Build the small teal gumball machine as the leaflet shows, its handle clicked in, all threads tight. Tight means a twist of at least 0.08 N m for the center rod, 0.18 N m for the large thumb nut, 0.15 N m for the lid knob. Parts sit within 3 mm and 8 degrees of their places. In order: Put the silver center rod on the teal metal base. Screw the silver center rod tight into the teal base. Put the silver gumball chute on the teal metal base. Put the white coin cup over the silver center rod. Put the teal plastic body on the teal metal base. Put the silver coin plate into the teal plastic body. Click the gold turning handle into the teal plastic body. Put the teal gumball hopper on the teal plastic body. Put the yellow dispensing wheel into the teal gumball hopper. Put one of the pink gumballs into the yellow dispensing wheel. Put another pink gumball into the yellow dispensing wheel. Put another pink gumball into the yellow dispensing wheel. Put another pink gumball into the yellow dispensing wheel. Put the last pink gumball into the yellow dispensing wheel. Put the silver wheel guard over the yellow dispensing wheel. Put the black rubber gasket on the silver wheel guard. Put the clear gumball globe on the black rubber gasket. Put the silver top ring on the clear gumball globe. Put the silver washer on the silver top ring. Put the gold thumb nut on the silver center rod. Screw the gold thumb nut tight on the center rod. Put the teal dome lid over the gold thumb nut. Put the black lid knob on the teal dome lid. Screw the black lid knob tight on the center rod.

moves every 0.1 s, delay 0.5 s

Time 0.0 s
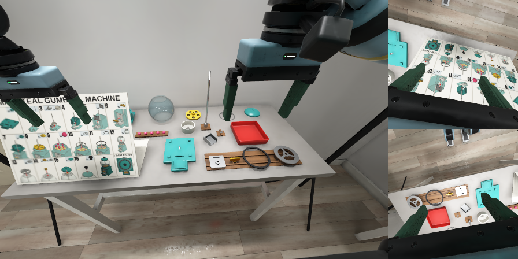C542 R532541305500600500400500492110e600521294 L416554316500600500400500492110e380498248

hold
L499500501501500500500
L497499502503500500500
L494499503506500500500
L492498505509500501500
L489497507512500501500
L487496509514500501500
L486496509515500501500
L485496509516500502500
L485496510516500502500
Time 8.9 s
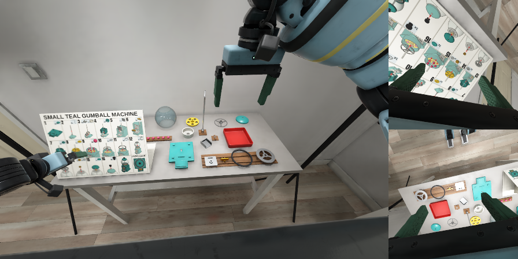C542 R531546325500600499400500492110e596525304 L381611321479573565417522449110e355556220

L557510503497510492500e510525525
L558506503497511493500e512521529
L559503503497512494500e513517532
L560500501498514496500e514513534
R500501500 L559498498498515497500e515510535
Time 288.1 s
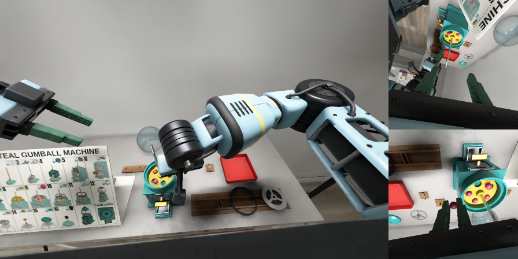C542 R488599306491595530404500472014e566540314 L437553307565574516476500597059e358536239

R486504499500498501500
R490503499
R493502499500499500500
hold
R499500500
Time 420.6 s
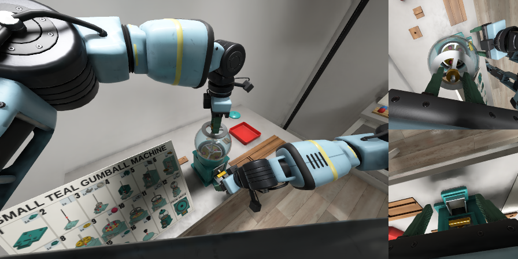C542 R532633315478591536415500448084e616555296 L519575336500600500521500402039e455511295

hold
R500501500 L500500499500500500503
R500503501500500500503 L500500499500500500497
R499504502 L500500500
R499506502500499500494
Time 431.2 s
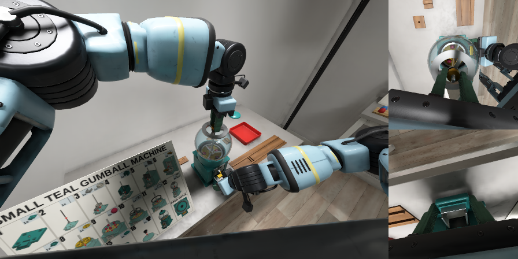C542 R531641317477591536415500447064e613559297 L519575336500600500525500403025e455511294

L501500500500536500500
L501500500500546500500e496508504
L501501500500549500500
L501501500500550500500e497508504
L501501500499551500500
L501501500499551500500e497508504
L501501500499550500500
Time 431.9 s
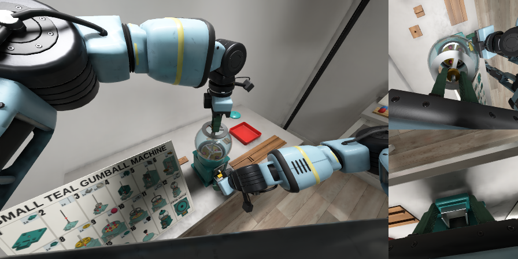C542 R531641317477591536415500447064e613559297 L519575336500600500484500401025e454513295

L501501500500551500500
L501501500500551500500e498507502
L501501500499550500500
L501501500499551500500
L501501500499551500500e499506502
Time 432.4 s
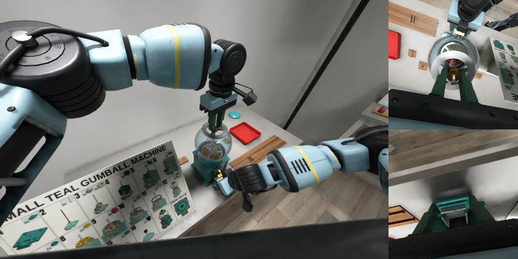C542 R531641317477591536415500447064e613559297 L519575335500600500410500456025e453518298

L501501500500551500500
L501501500500551500500
L501501500500551500500e499506502
L501501500500550500500
L501501500500550500500
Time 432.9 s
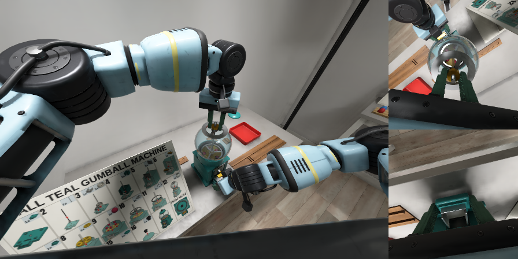C542 R531642318477591536415500447064e613559297 L519575336500600500418500557025e452522299

L501500500499550500500e499504501
L501500500499551500500
L501501499500551500500
L500500499500551500500e499504500
L501500500500551500500
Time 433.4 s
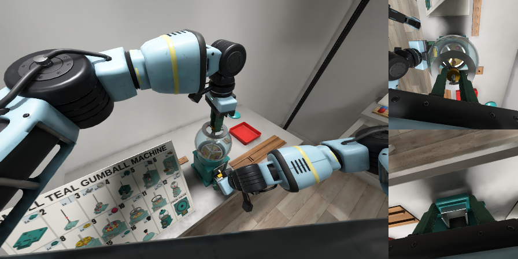C542 R531642318477591536415500447064e613559297 L519575336500600500489500599025e451526301

L501501500500550500500
L501501499499550500500e500503501
L501501500499551500500
L501501500500551500500
L500501500500551500500
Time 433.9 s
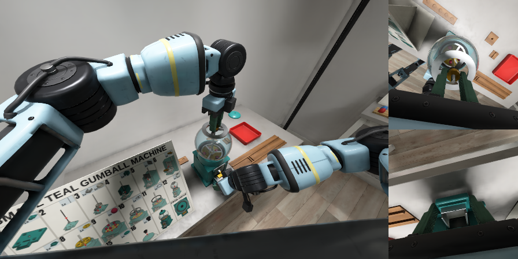C542 R531642318477591536415500447064e613559297 L519576336500600500576500565025e451528301

L500501500500548500500e499502500
L500501500500539500500
L501501500500529500500
L501500500500516500500
hold
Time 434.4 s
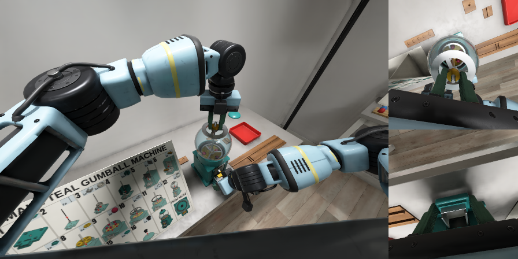C542 R531642318477591536415500447064e613559298 L519576336500600500597500475025e451531302

hold
L500500500500500500514
L500500500500500500512
hold
hold
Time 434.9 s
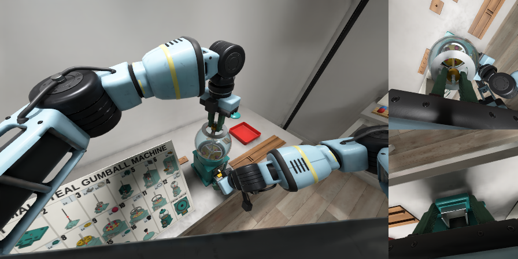C542 R531642318477591536415500447064e613559298 L519576336500600500570500428025e451531302

L501501500500496500500
L501501500500478500500
L500500500500460500500e500495500
L500500501500452500500
L500500500500449500500
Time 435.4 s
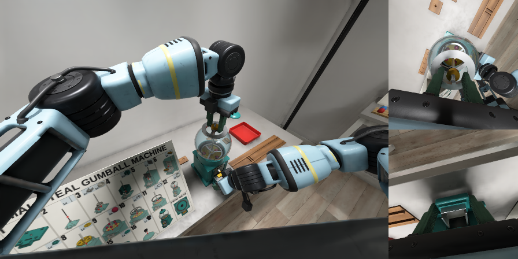C542 R530642318477591536415500447064e613559298 L519576336500600500570500428037e451531302

L501499500500449500500e501495499
L500500500500450500500
L500500500500449500500
L500500500500450500500e500495498
L501500500500449500500
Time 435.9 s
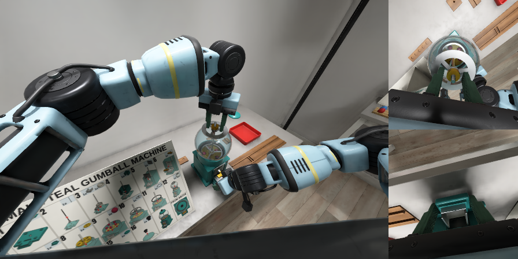C542 R531642318477591536415500447064e613559298 L519576336500600500600500491037e451530302

L501500500500449500500
L500502501500450500500e500495499
L500500501500450500500
L500499500500450500500
L501500500500449500500e500494498
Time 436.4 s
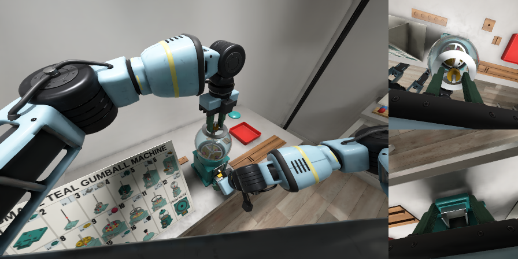C542 R531642318477591536415500447064e613559298 L519576336500600500572500569037e451528301

L500500500500449500500
L500500500500449500500
L500500500500450500500e501493497
L500500500500450500500
L501500500500450500500
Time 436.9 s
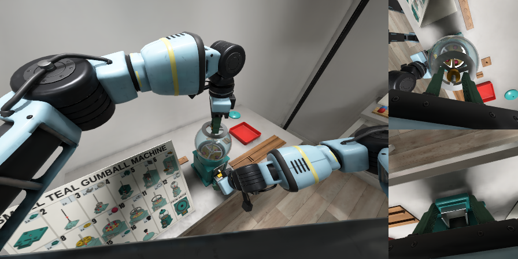C542 R531642318477591536415500447064e613559298 L519576336500600500485500599037e451525301

L501501501500449500500e501493498
L501500501500449500500
L500500500500450500500
L500499500501450500500e501491496
L500500500500449500500
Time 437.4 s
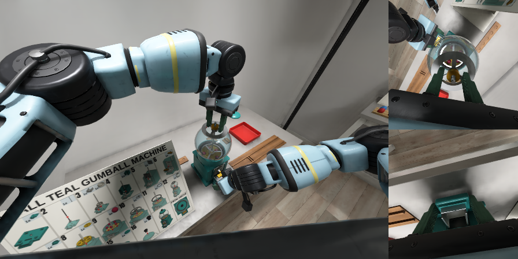C542 R530642318477591536415500447064e613559298 L519576336500600500411500545037e452522300

L501500500500449500500e503491495
L501501500500449500500
L500500500500450500500
L500500500500449500500e502491495
L500500501501449500500
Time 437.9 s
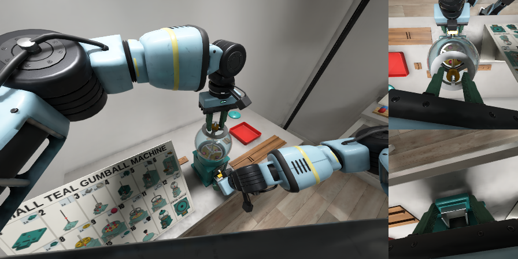C542 R531642318477591536415500447064e613559298 L519576336500600500417500444037e453517298

L500500501501453500500
L500500500500471500500
hold
hold
hold
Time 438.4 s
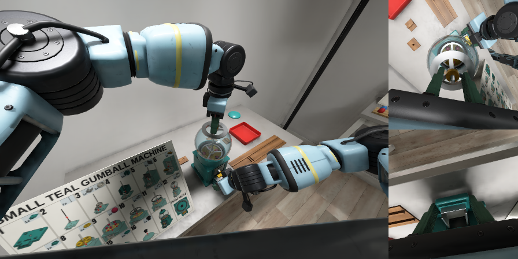C542 R531642318477591536415500447064e613559298 L519576336500600500490500401037e454513295

L501500500500500500476
hold
hold
hold
hold
hold
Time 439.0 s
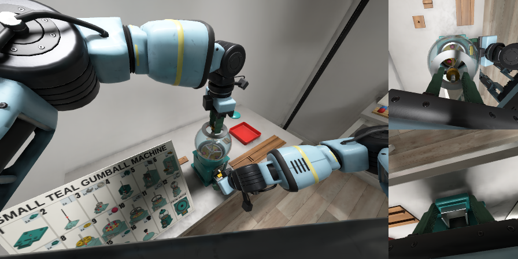C542 R531642318477591536415500447064e613559298 L519576336500600500525500403037e455512295

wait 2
L500501500500511500500e500499500
L500501500500522500500
L500501500500534500500
L500501500500544500500
L500501500500548500500e497507504
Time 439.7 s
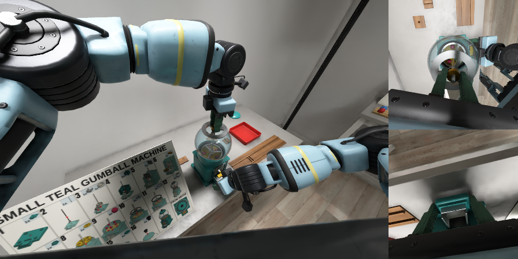C542 R531642318477591536415500447064e613559298 L519576336500600500525500403025e455512295

L501501500499549500500
L501501500499548500500
L500501500499548500500e497507503
L500501500500548500500
L501501500500549500500
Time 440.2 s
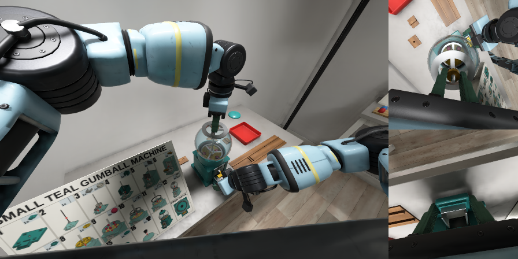C542 R531642318477591536415500447064e613559297 L519576336500600501460500408025e453515296

L501501500499548500500e499508503
L501501500499548500500
L501501500500548500500
L501501500500548500500e499506502
L501501500500548500500
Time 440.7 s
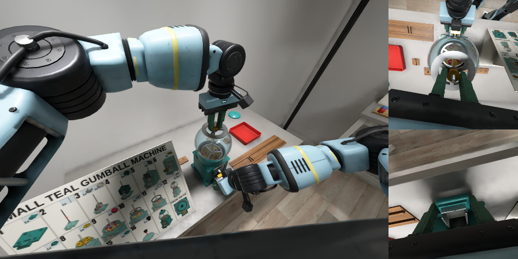C542 R531642318477591536415500447064e613559297 L519576336500600500401500486025e452519298

L501501500500549500500
L501501500500548500500e500505501
L501501500500548500500
L501501500500548500500
L501501500500547500500e500504502
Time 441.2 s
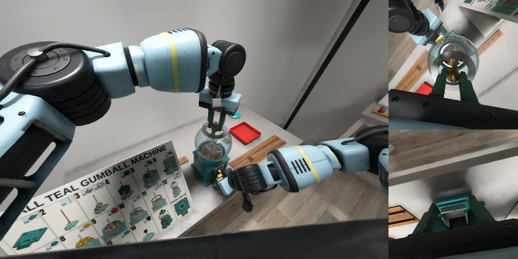C542 R531642318477591536415500447064e613559297 L519576336500600500422500563025e451523300

L501501500500538500500
L501501500500527500500
L501501500500515500500
hold
hold
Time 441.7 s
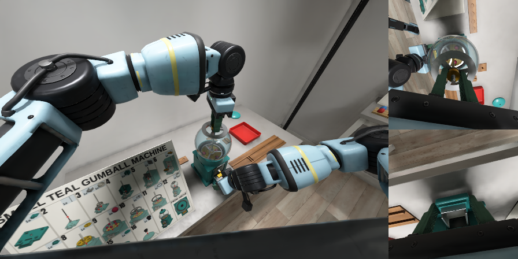C542 R531642318477591536415500447064e613559298 L519576336500600500501500600025e451526301

L501501500500509500500
L501501500500521500500
L501501500500532500500
L501501500500541500500e500502500
L501501500500545500500
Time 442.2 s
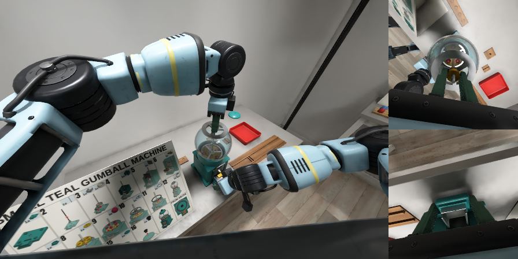C542 R531642318477591536415500447064e613559298 L519576336500600500527500596025e451527301

L501501500500546500500
L501501500500546500500e500503501
L501501500500546500500
L500501500500546500500
L500501500500546500500
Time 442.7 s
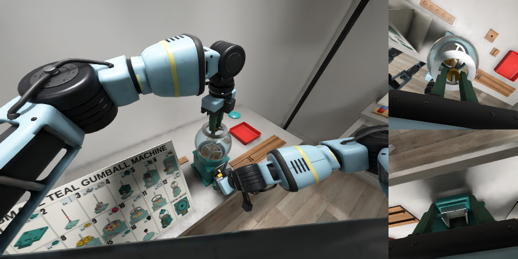C542 R531642318477591536415500447064e613559298 L519576336500600500579500562025e451528302

L501501500500546501500e501502501
L501501500500545501500
L500501500500536500500
L500501500500526500500
L500501500500514500500
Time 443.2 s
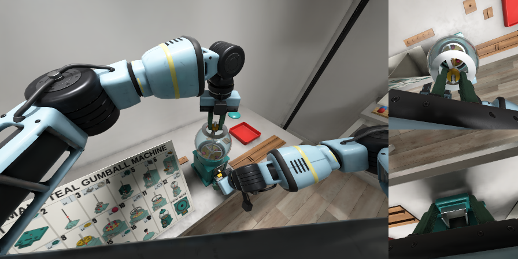C542 R531642318477591536415500447064e613559298 L519576336500600500596500471025e451531302

hold
hold
L501501500499500500515
L501501500499500500512
L500500500500500500500
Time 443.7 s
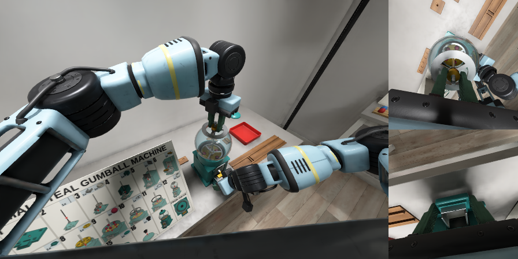C542 R531642318477591536415500447064e613559297 L519576336500600501570500429025e451532302

hold
L500500500500496500500
L501500500500479500500e501495498
L501500500500460500500
L500500500500451500500
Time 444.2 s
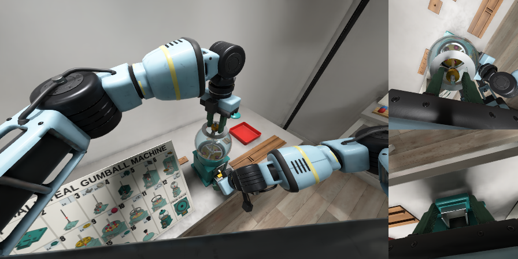C542 R531642318477591536415500447064e613559297 L519576336500600500570500428037e451532302

L500502501500449500500e500497500
L500500501500449500500
L501499500500449500500
L500500500500450500500e501495499
L500500500500450500500
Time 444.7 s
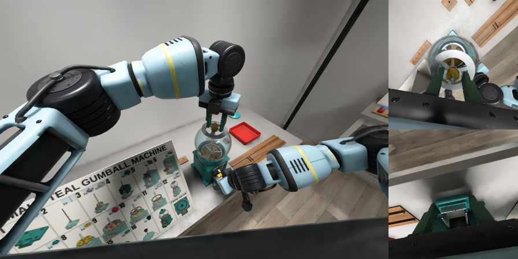C542 R530642318477591536415500447064e613559298 L519576336500600500596500471037e451531302

L500500500500449500500
L501501500500449500500e501495499
L501500500500450500500
L501499500500449500500
L500500500499449500500e501494498
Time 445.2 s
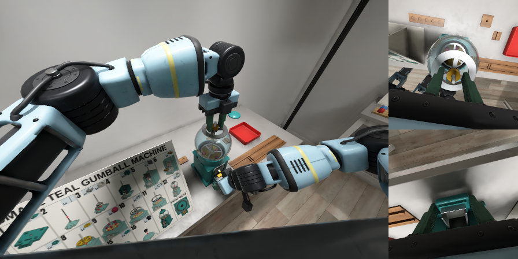C542 R530642318477591536415500447064e613559298 L519576336500600500572500569037e450529302

L500501501500449500500
L500500501500450500500
L500500500500450500500e501494499
L500500500500449500500
L501500500500449500500e501492498
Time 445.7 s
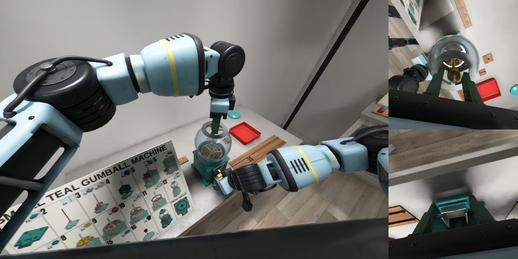C542 R531642318477591536415500447064e613559298 L519576336500600500494500600037e451526301

L501499500500450500500
L500500500500449500500
L500500500500450500500e501493497
L500500500500449500500
L501499500500450500500e502492496
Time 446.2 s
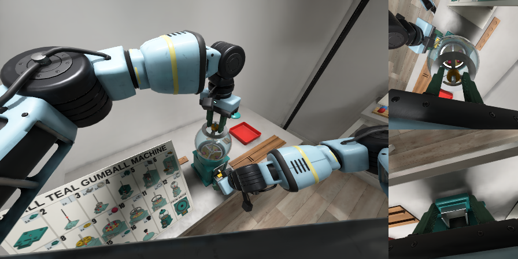C542 R531642318477591536415500447064e613559297 L519576336500600500415500552037e451522300

L500501500500450500500
L500500500500450500500e502491496
L501500500500449500500
L501500501500449500500
L500500500500449500500e503491496
